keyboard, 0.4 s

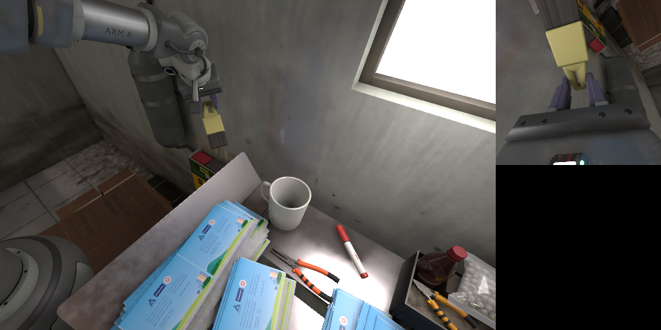R -108 333 560, 4 88 47, -97 15 -20, 31. Camera 1399, 1 71 70, 100 -1 0

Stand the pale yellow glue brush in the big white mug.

> d65 r15 s57 i14 e7 j3 x31
